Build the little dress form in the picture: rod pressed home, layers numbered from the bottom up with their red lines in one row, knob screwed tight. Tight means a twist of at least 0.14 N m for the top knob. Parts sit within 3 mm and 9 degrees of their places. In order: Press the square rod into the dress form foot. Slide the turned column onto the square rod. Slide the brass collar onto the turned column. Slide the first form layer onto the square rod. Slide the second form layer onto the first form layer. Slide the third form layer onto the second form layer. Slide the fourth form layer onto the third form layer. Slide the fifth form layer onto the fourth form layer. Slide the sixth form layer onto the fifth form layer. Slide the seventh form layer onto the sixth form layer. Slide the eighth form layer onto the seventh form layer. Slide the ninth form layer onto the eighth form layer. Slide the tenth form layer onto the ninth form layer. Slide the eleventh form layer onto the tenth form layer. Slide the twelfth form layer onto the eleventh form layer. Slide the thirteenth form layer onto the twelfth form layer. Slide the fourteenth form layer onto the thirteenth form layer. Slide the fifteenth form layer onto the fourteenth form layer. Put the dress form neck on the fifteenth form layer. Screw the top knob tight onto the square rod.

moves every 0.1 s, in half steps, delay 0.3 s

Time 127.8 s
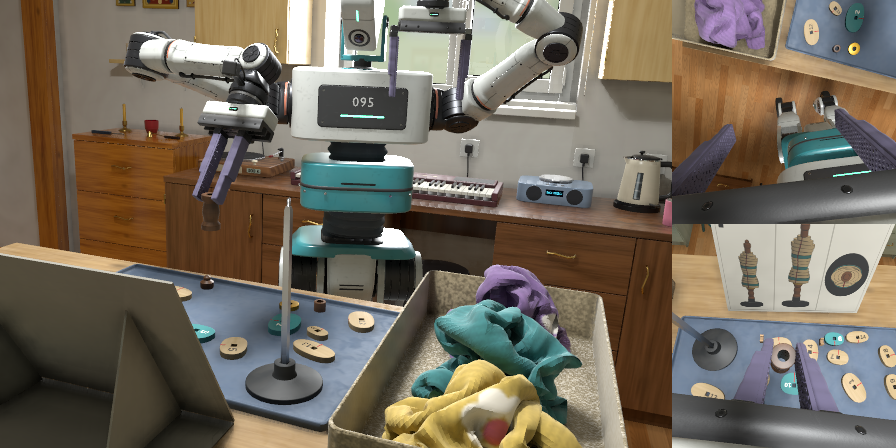C515 R450557503475582449410500545028e404503581 L547517579500600501400500497128e613485584

R552438449498496500500
R554444450
R556456450498496500500
R561466449498494500500
R559482448
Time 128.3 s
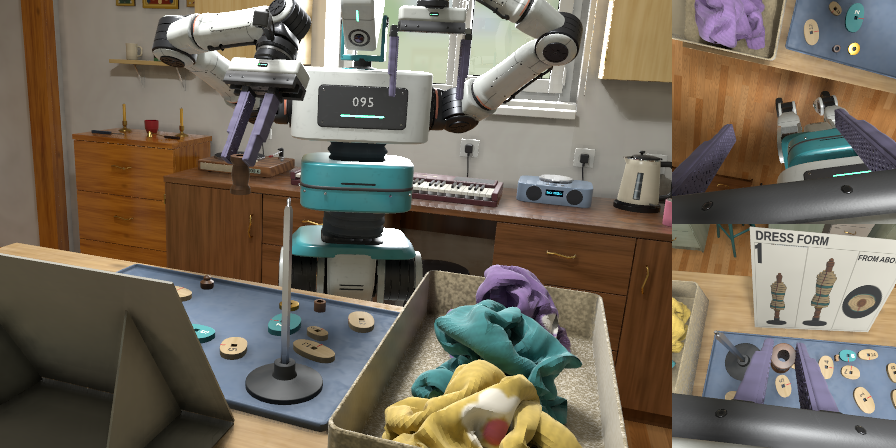C515 R464539490477582448409500541028e421495573 L547517579500600501400500497128e613485584

R552494451496496501500
R543506460
R531512468498498500500
R519514481
R507516491
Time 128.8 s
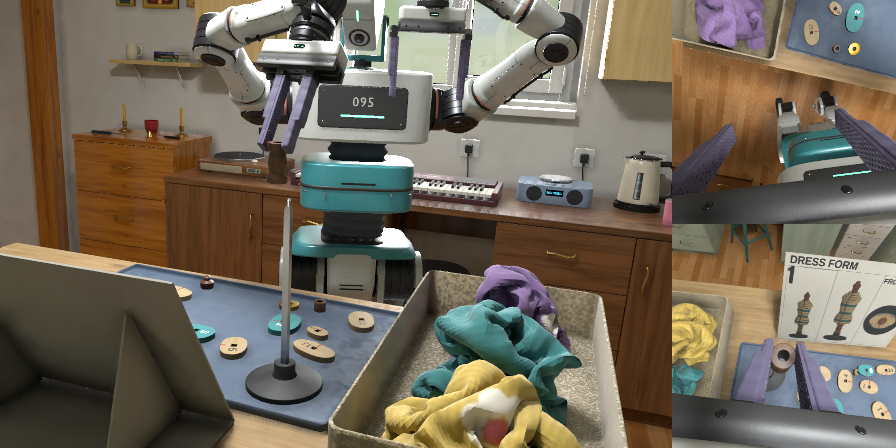C515 R480533477478582447407500538028e442493566 L547517579500600501400500497128e613485584

R501510496
hold
hold
hold
R500502502
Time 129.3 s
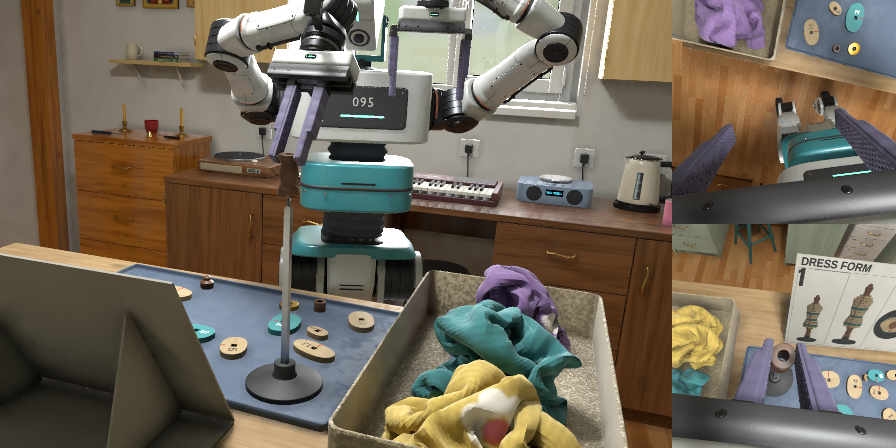C515 R483536473479582446407500537028e449495564 L547517579500600501400500497128e613485584

R500506502
R500510502
R500510502
R500510500
R500512500
R500512500
